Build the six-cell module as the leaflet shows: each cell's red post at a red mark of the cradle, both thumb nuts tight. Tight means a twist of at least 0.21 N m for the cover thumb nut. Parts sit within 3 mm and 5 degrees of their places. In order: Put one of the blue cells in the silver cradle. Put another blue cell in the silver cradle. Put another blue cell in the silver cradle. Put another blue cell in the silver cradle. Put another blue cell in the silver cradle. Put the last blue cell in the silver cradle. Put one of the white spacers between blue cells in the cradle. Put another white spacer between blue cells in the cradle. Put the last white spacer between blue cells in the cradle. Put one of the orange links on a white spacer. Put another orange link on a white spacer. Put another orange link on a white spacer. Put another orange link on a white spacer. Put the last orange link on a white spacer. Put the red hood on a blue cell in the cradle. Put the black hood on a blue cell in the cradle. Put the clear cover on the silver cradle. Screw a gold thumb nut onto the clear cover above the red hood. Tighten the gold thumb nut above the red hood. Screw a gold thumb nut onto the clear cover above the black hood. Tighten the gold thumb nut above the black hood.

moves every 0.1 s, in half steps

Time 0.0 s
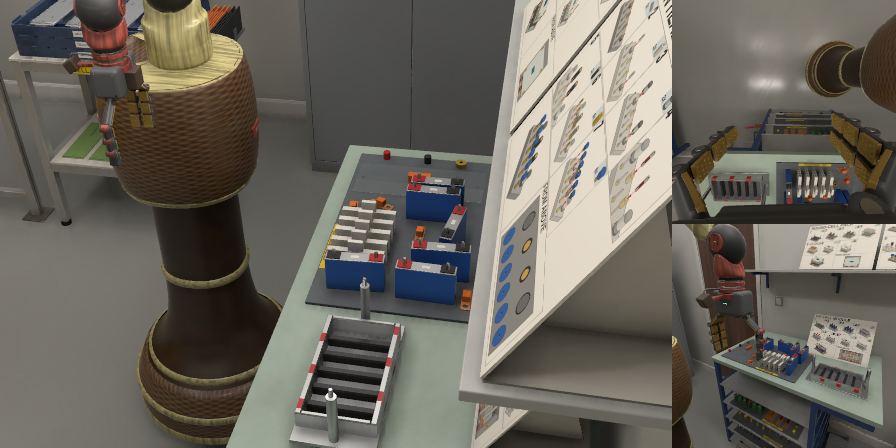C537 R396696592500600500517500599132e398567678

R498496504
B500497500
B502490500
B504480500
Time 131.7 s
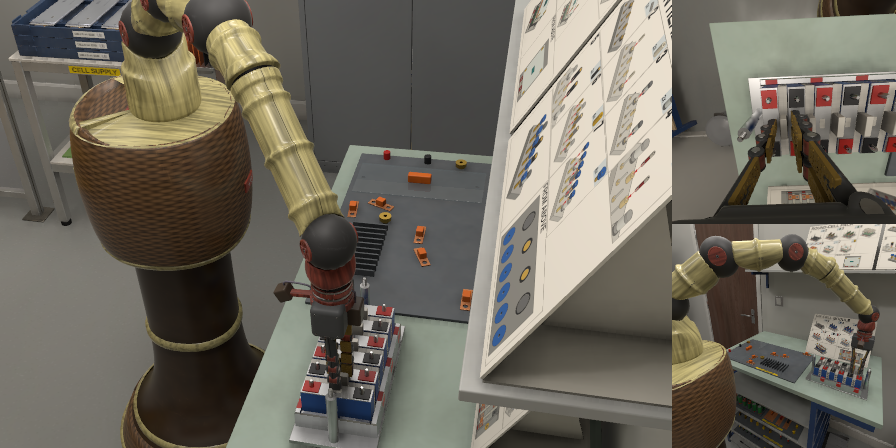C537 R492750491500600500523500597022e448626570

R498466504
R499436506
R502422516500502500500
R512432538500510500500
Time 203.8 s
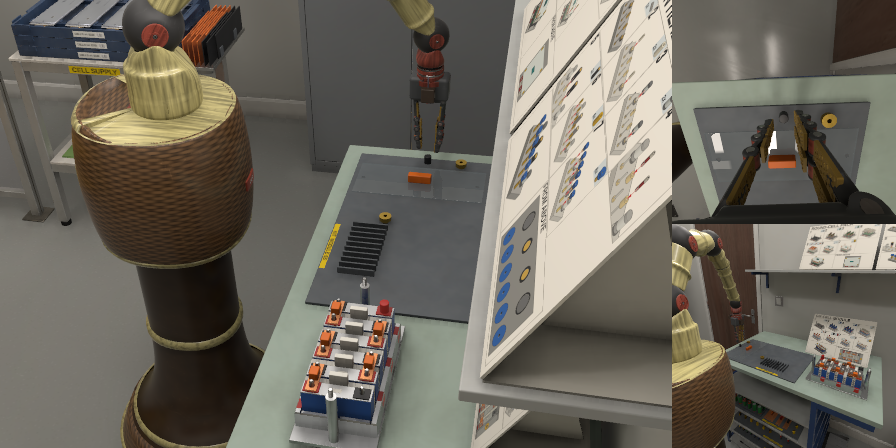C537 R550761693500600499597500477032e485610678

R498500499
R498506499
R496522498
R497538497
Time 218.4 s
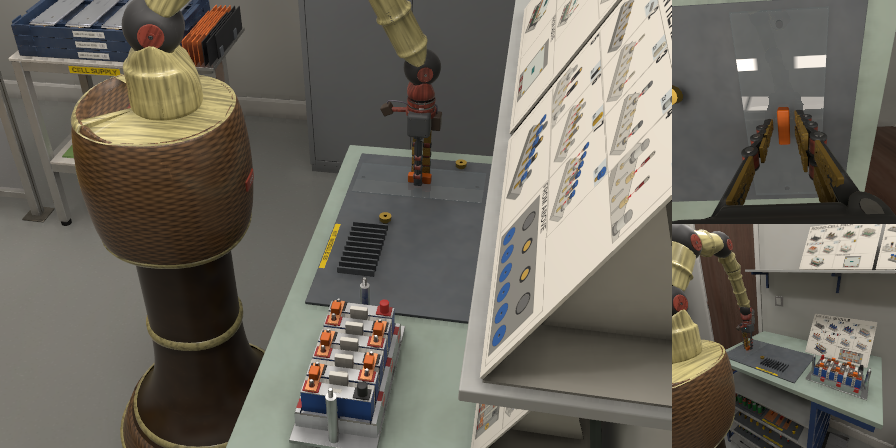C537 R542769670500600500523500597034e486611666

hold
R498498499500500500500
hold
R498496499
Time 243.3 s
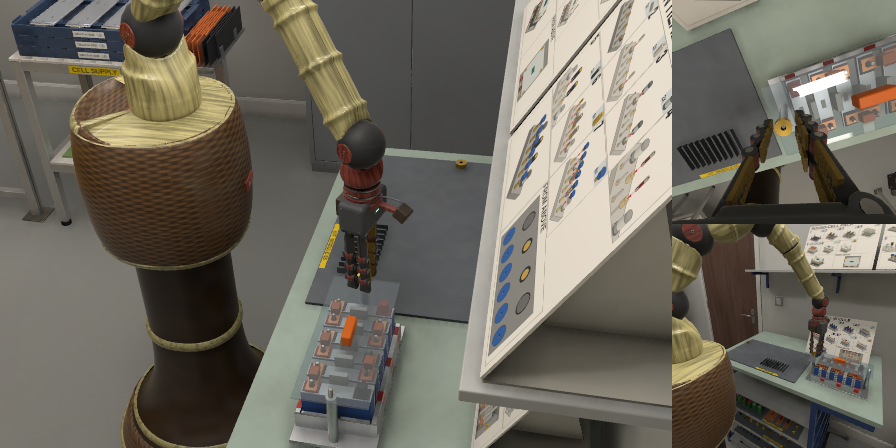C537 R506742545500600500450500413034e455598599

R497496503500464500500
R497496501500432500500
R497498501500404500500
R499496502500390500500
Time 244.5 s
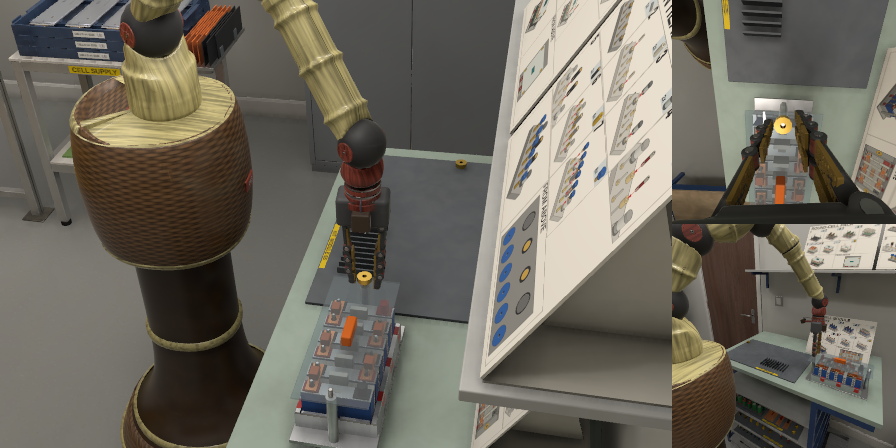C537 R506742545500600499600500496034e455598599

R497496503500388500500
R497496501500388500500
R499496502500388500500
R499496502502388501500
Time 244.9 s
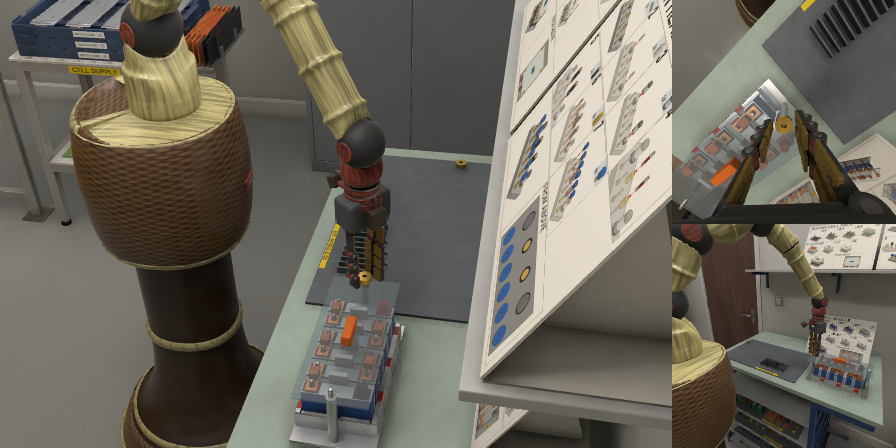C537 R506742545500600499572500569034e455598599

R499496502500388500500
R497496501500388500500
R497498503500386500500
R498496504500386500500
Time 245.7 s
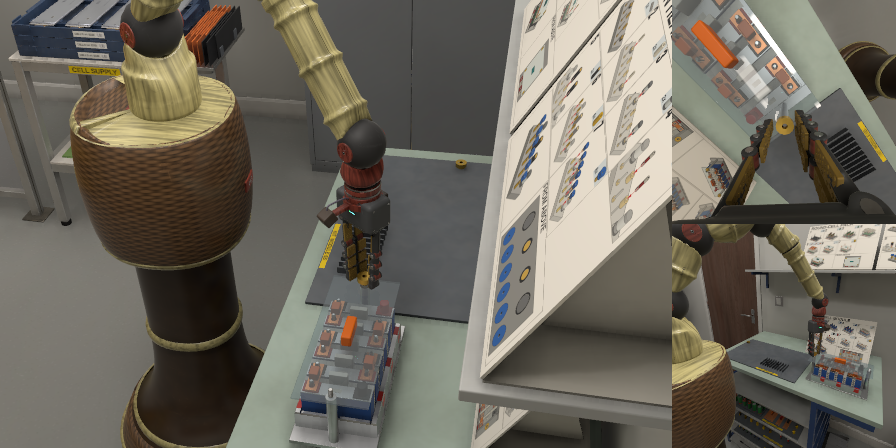C537 R506742545500600500428500569034e455598599

R497496501500392500500
R497496501500410500500
R497496503500434500500
R498496504500464500500
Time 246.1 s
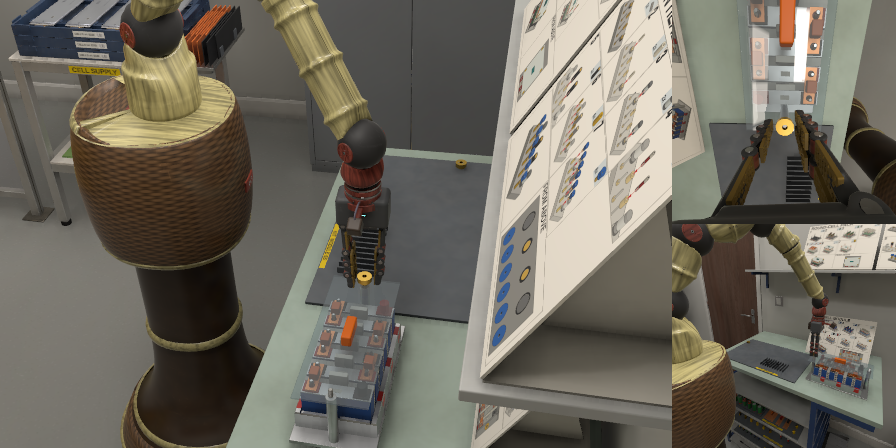C537 R506742544500600500401500512034e455598599

hold
hold
R499496502500500500481
hold
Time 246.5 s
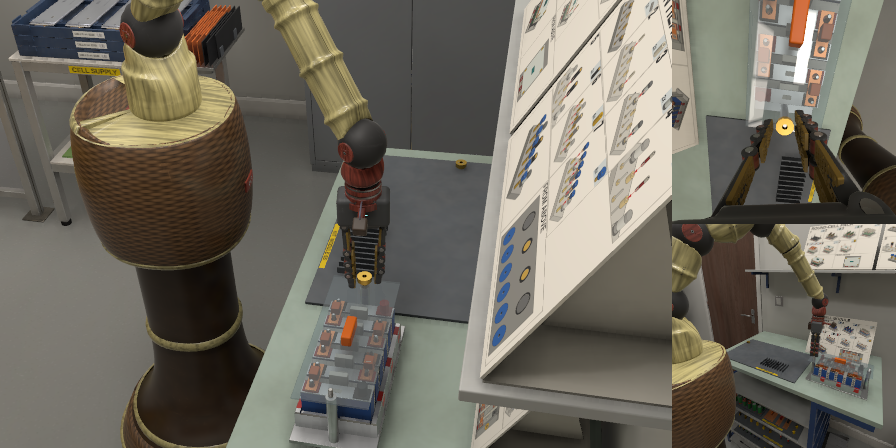C537 R506742545500600500400500506034e455598599

hold
R497498503
hold
hold
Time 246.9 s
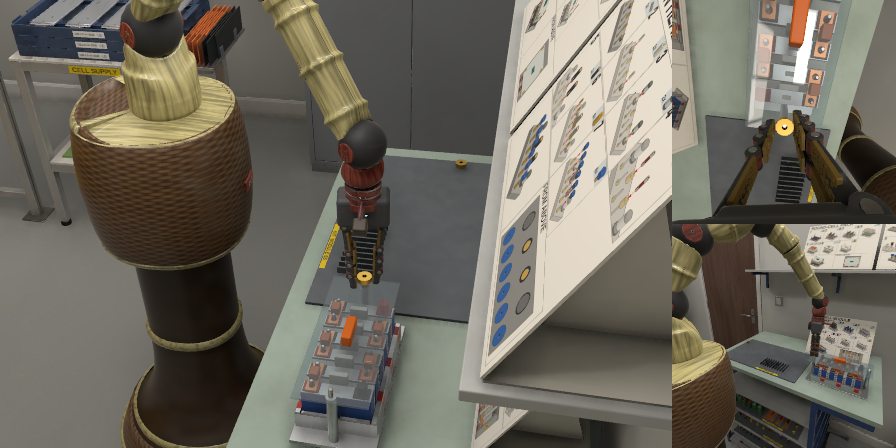C537 R506742545500600500400500506027e455599599

hold
hold
hold
hold
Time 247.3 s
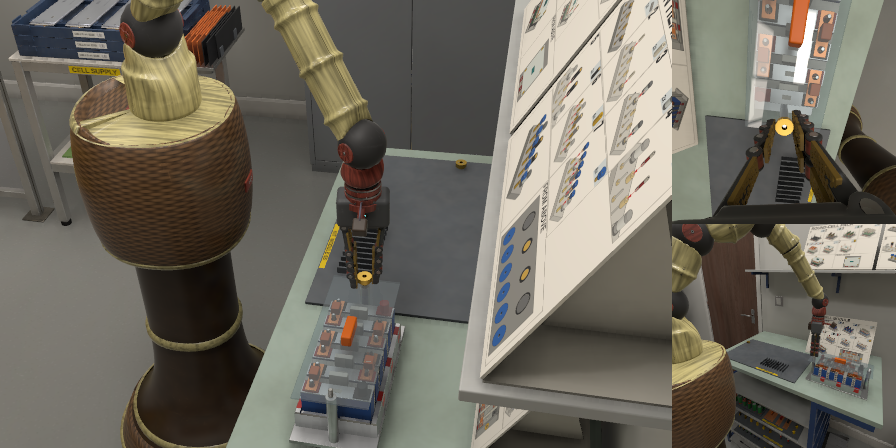C537 R506742545500600500400500506025e455599599

R499496502498518499500
R499496502498538499500
R499496502500568500500
R499496502501594498500
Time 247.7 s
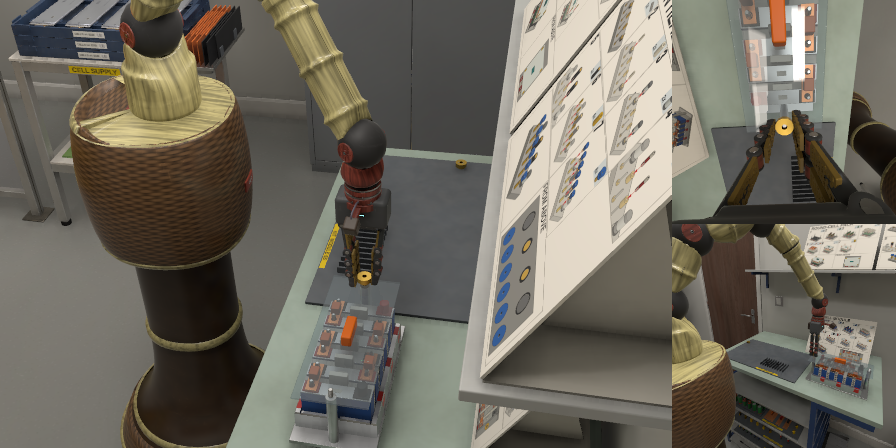C537 R506742545499600500405500532025e455599599

R499494502498610499500
R499494502498614499500
R499494502498614499500
R499494502499612497500
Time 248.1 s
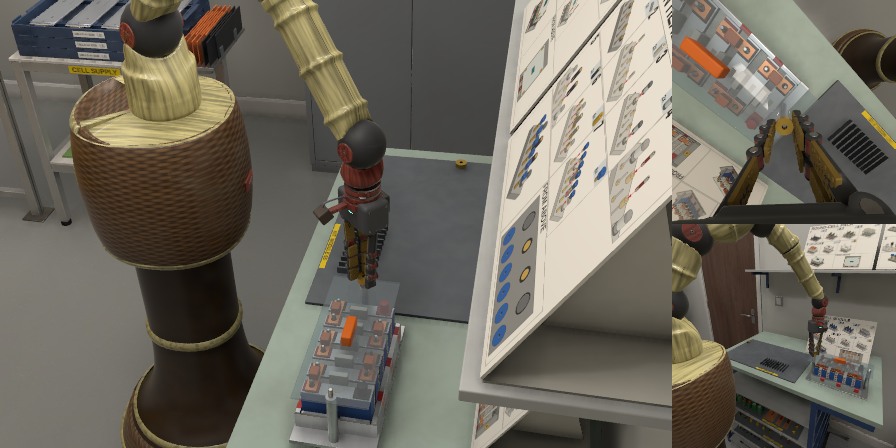C537 R506742545499600500456500590025e455599599

R499494502498612499500
R501494503498612499500
R501494503498612499500
R501494503499612497500
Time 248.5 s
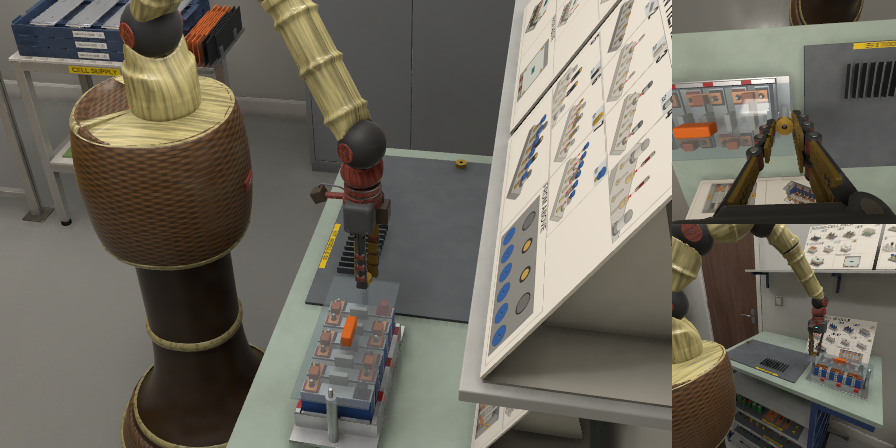C537 R506742545499600500534500594025e455599599

R502494501498614499500
R502494501498614499500
R502494501498612499500
R502494501498612499500
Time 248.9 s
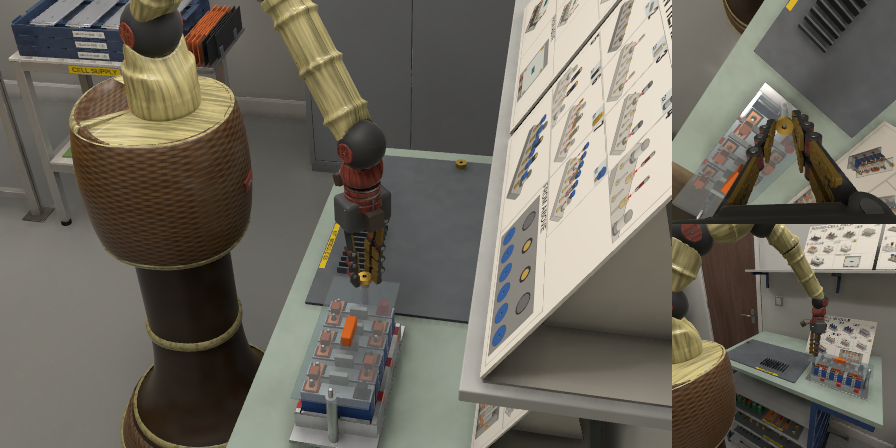C537 R506742545499600500591501541025e455599599

R502494501498612499500
R502494501498612499500
R502494501498612499500
R502494501498612499500
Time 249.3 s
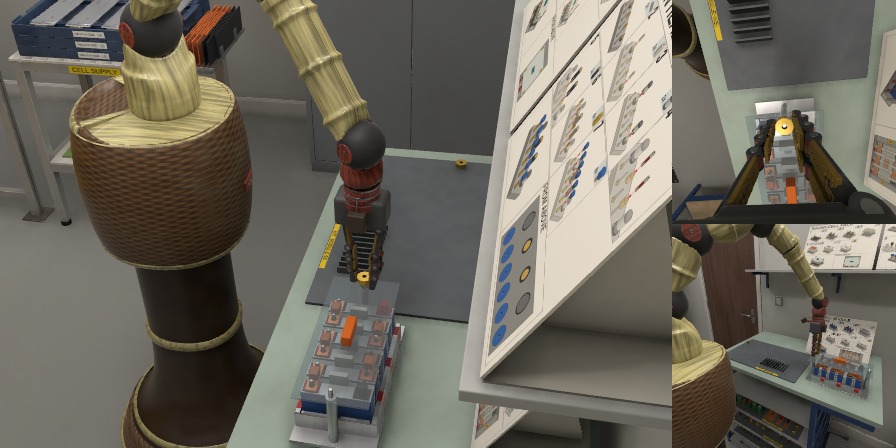C537 R506742545500600501593500463025e455599599

R500494500498614499500
R501494498498614499500
R501494498498612499500
R501494498497612501500
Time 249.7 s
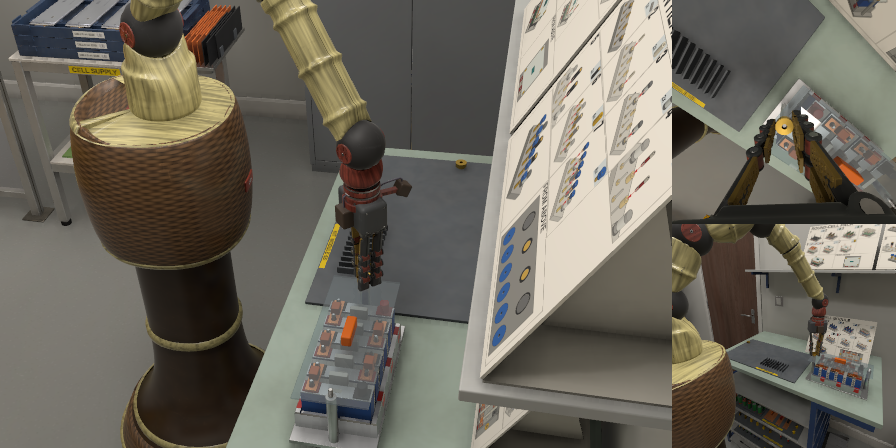C537 R506742545500600501537501407025e455599599

R500494500497612501500
R500494500498608499500
R500492500498590499500
R500492500498566499510
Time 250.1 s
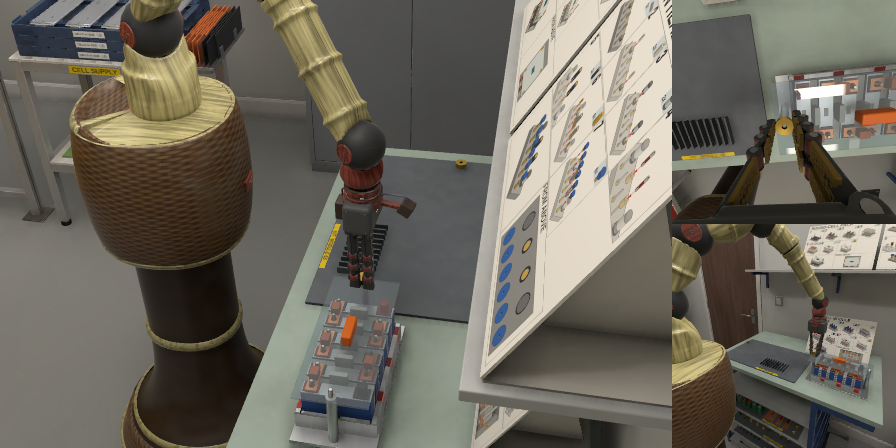C537 R506742545500600501465501406025e455599599

R500492500498536499509
R498492499498514499500
hold
hold
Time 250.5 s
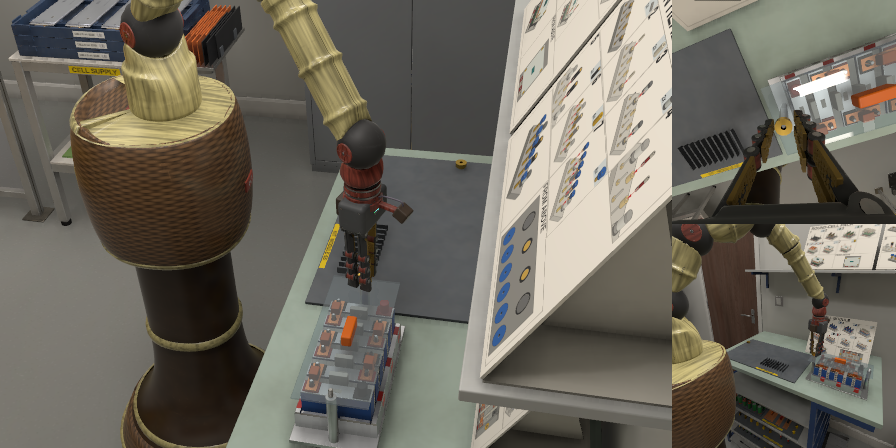C537 R506741544500600500450500414034e454599599

hold
R498498504500496500500
R498498504500484500500
R498498504500464500500
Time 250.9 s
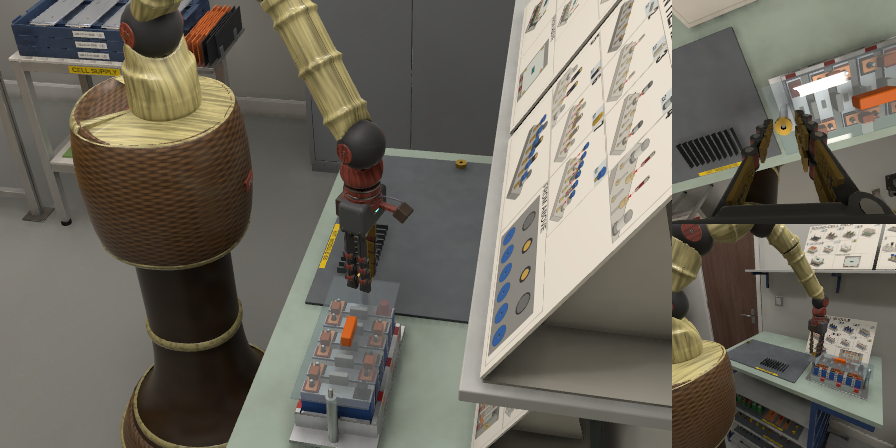C537 R506742545500600500454500411034e455599599

R498498504500432500500
R498496504500404500500
R497496501500390500500
R497496501500388500500
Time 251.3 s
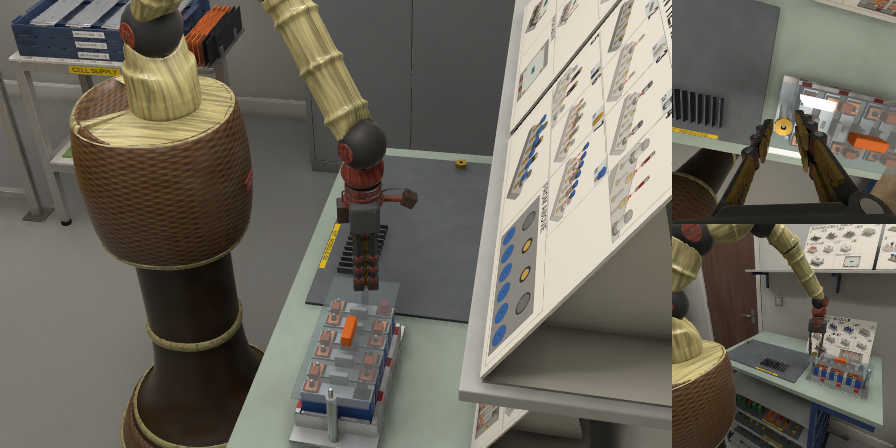C537 R506742545500600500513500401034e455599599

R497496503500388500500
R498496504500388500500
R498496504501388498500
R499496502501388498500
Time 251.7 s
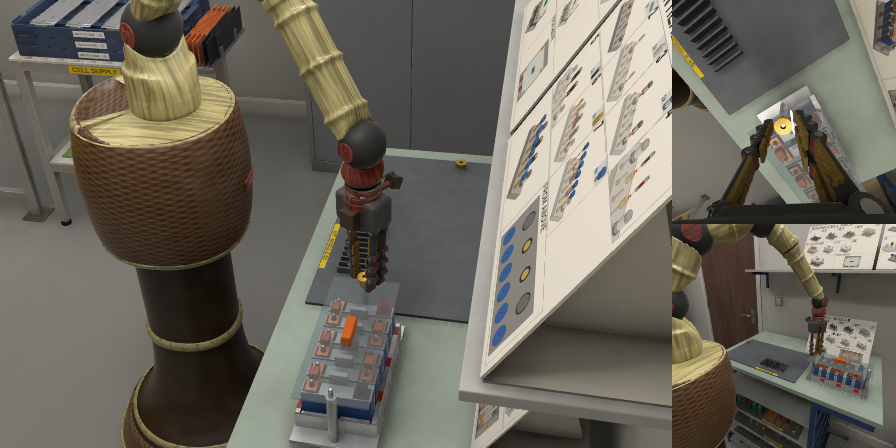C537 R506742545500600500580500440034e455599599

R497496501500388500500
R497496501500388500500
R498496504500388500500
R499496502500388500500
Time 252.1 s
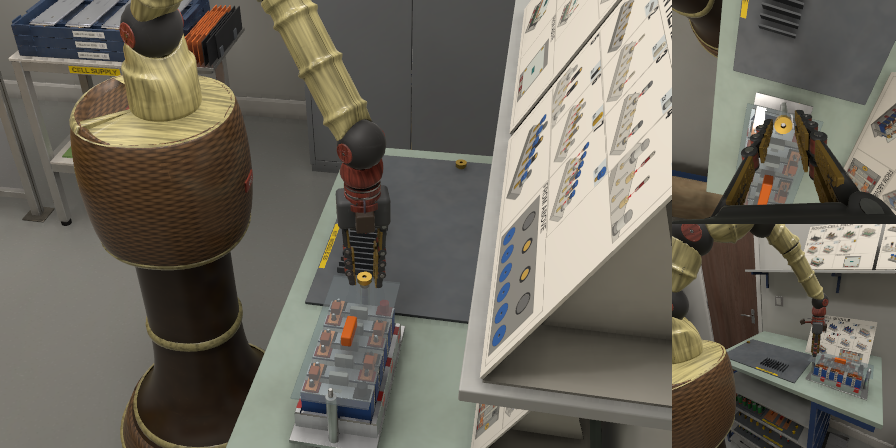C537 R506742545500600500599500516034e455599599

R498496504500388500500
R497496501500388500500
R497496503500388500500
R497496501500388500500
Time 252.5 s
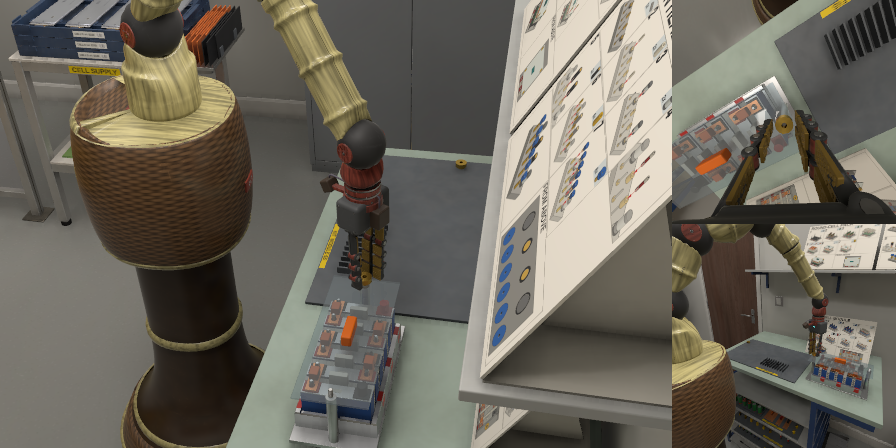C537 R506742545500600500557500582034e455599599

R498496504500388500500
R499496502500388500500
R498498504500388500500
R499498502500388500500
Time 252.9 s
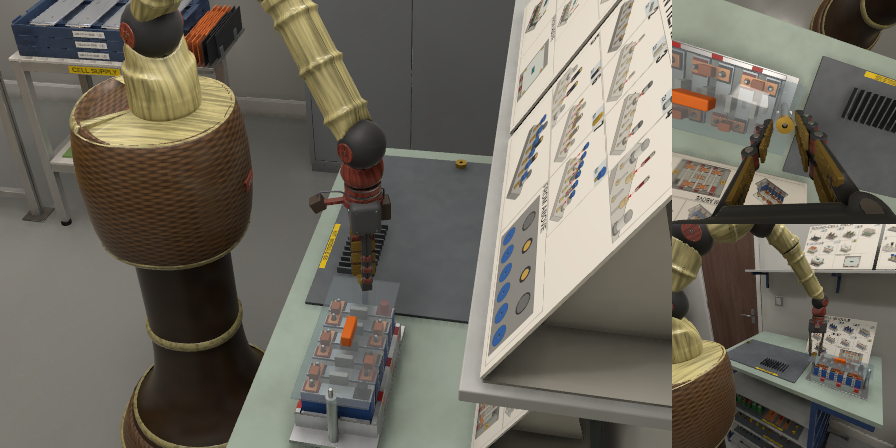C537 R506742545500600500481500598034e455599599

R498496504500388500500
R499494502500388500500
R497496503500388500500
R497496503500390500500
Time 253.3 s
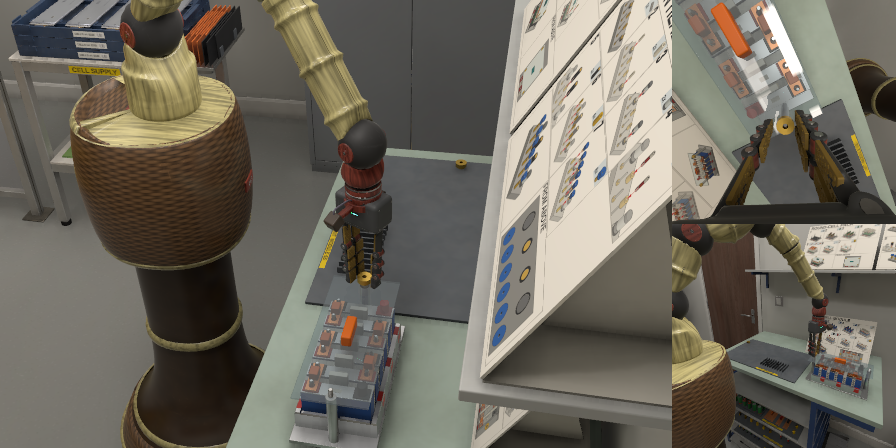C537 R506742545500600500416500554034e455599599

R497496503500410500500
R499496502500434500500
R499496502500464500500
hold
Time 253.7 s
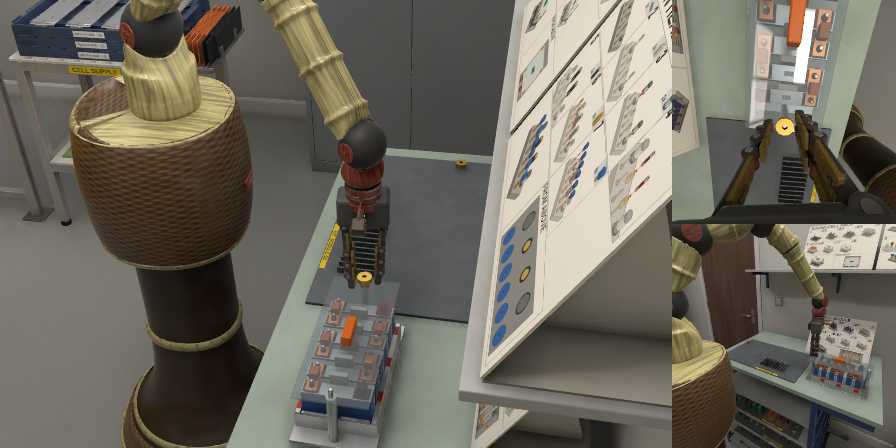C537 R506742545500600500400500507034e455599599

hold
R497496503500500500481
hold
hold
hold
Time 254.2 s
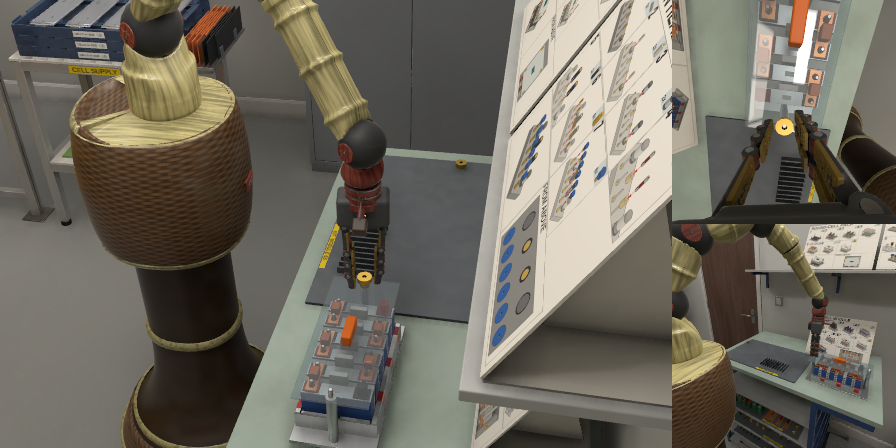C537 R506742545500600500400500506031e455599599

hold
hold
hold
hold
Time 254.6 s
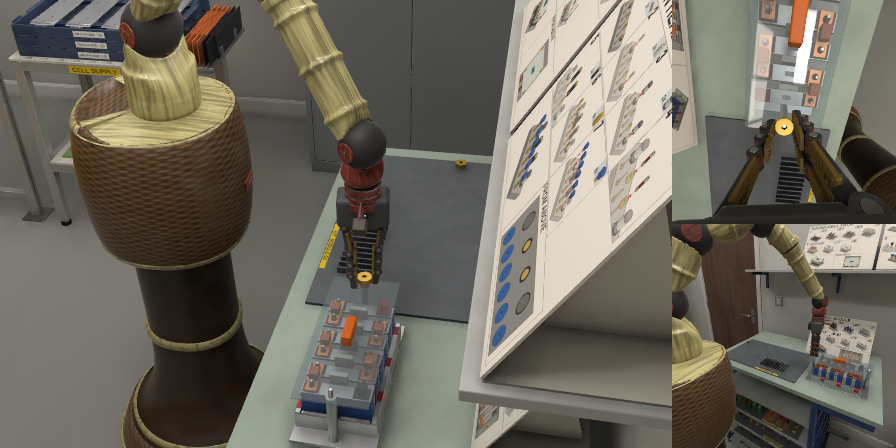C537 R506742545499600500400500506025e455599599

hold
hold
R499496502501518498500
R499496502501538498500
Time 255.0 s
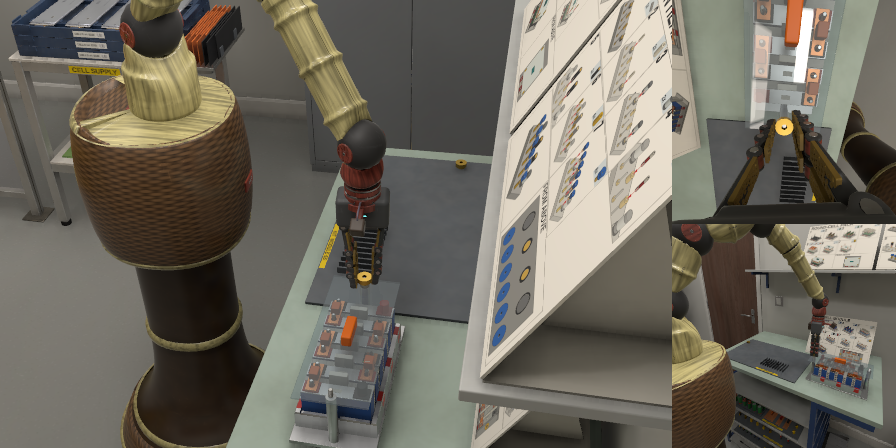C537 R506742545500600500401500514025e455599599

R499496502498570499500
R499496502498596499500
R501496503498610499500
R501496503500612500500
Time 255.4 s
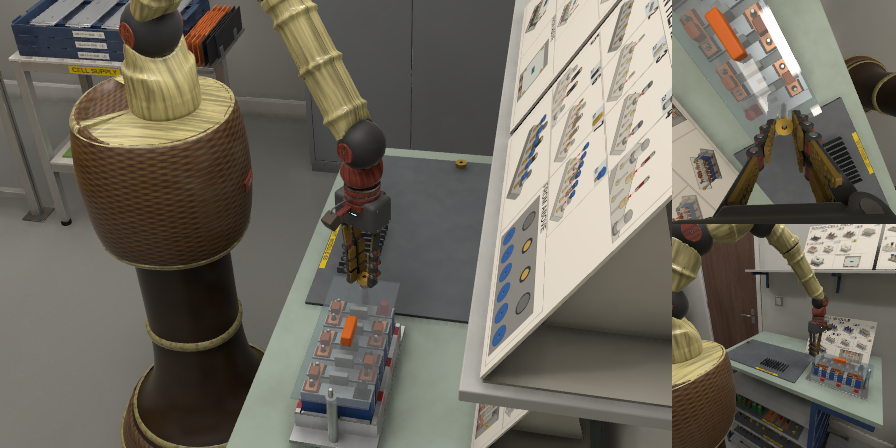C537 R506742545499600500431500573025e455599599

R501496503498612499500
R501496503498612499500
R501496503498614499500
R502496501499614497500
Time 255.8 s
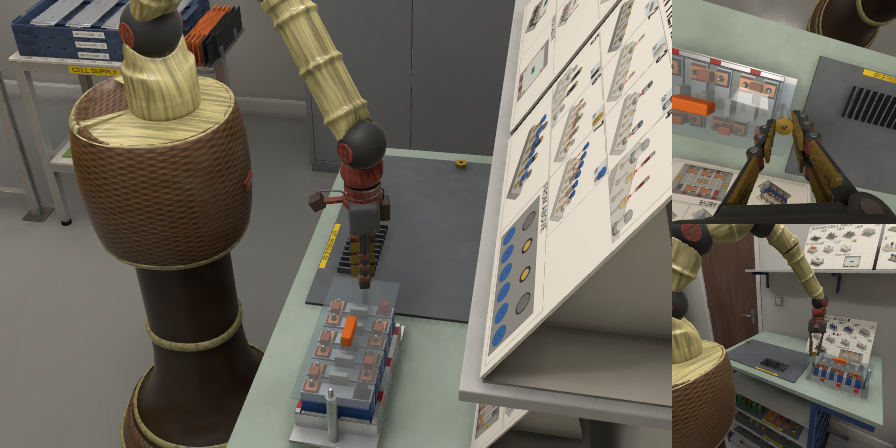C537 R505742545499600500505500600025e455599599

R502496501499614497500
R502496501498612499500
R502496501498612499500
R502496501496614498500
